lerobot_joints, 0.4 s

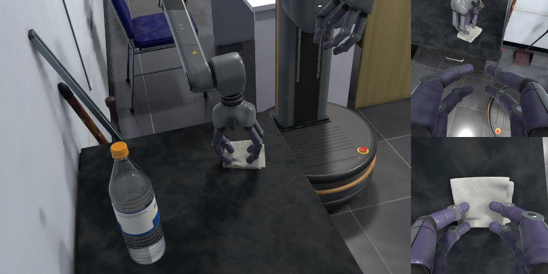R joints -33 114 13 87 -65 68 113, 583 -481 26, 2 5 -100, 35 93 6, 35, tips 22 -27 176, 22 27 176, -22 28 176, -22 -29 177. L joints 98 32 -79 110 -80 66 -88, 446 -173 240, 12 -57 -81, -98 -20 0, 23, tips 22 21 176, 22 -21 176, -22 -21 176, -22 21 176. Torso joints 429. Camera 1479 -692 817, -78 11 -62, 21 97 -10
{"right_j1.pos": -33.3, "right_j2.pos": 113.7, "right_j3.pos": 12.7, "right_j4.pos": 87.5, "right_j5.pos": -64.7, "right_j6.pos": 68.0, "right_j7.pos": 112.5, "right_grip.pos": 23, "right_thumb_x.pos": 22.0, "right_thumb_y.pos": -27.0, "right_thumb_z.pos": 175.9, "right_index_x.pos": 22.1, "right_index_y.pos": 27.1, "right_index_z.pos": 175.7, "right_middle_x.pos": -22.1, "right_middle_y.pos": 28.4, "right_middle_z.pos": 176.3, "right_ring_x.pos": -22.1, "right_ring_y.pos": -28.6, "right_ring_z.pos": 176.6, "left_j1.pos": 98.0, "left_j2.pos": 31.7, "left_j3.pos": -79.5, "left_j4.pos": 110.4, "left_j5.pos": -79.7, "left_j6.pos": 65.8, "left_j7.pos": -88.0, "left_grip.pos": 15, "left_thumb_x.pos": 22.1, "left_thumb_y.pos": 21.0, "left_thumb_z.pos": 175.6, "left_index_x.pos": 22.1, "left_index_y.pos": -20.8, "left_index_z.pos": 175.6, "left_middle_x.pos": -22.1, "left_middle_y.pos": -20.9, "left_middle_z.pos": 175.9, "left_ring_x.pos": -22.1, "left_ring_y.pos": 20.6, "left_ring_z.pos": 176.1, "t1.pos": 428.6}

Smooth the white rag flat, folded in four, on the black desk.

{"right_j1.pos": -34.7, "right_j2.pos": 115.2, "right_j3.pos": 13.6, "right_j4.pos": 87.8, "right_j5.pos": -63.6, "right_j6.pos": 67.3, "right_j7.pos": 113.5, "right_grip.pos": 23, "right_thumb_x.pos": 22.0, "right_thumb_y.pos": -27.2, "right_thumb_z.pos": 175.9, "right_index_x.pos": 22.1, "right_index_y.pos": 27.5, "right_index_z.pos": 175.7, "right_middle_x.pos": -22.1, "right_middle_y.pos": 28.3, "right_middle_z.pos": 176.3, "right_ring_x.pos": -22.1, "right_ring_y.pos": -27.4, "right_ring_z.pos": 175.6, "left_j1.pos": 98.0, "left_j2.pos": 31.7, "left_j3.pos": -79.5, "left_j4.pos": 110.4, "left_j5.pos": -79.7, "left_j6.pos": 65.8, "left_j7.pos": -88.0, "left_grip.pos": 15, "left_thumb_x.pos": 22.1, "left_thumb_y.pos": 21.0, "left_thumb_z.pos": 175.6, "left_index_x.pos": 22.1, "left_index_y.pos": -20.9, "left_index_z.pos": 175.5, "left_middle_x.pos": -22.1, "left_middle_y.pos": -20.9, "left_middle_z.pos": 176.0, "left_ring_x.pos": -22.1, "left_ring_y.pos": 20.5, "left_ring_z.pos": 176.2, "t1.pos": 428.7}
